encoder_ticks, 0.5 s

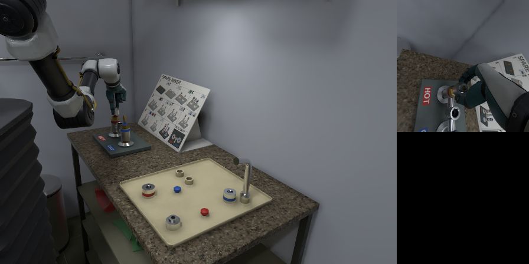R joints 28 8 83 5 -74 3, 589 -298 147, 0 -2 -100, 100 -7 0, 31, tips 15 23 124, 24 69 125, 6 71 125, -10 43 56, -22 42 51. Torso joints 460. Base. Camera -647 -438 512, 92 -18 -36, -18 -98 5
2369,2140,2994,2101,1203,2076,31,15,23,124,24,69,125,6,71,125,-10,43,56,-22,42,51,460,0,0,2048

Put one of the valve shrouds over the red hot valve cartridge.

2363,2138,2975,2099,1227,2076,17,16,35,122,23,64,124,6,64,123,-10,43,56,-21,42,51,460,0,0,2048
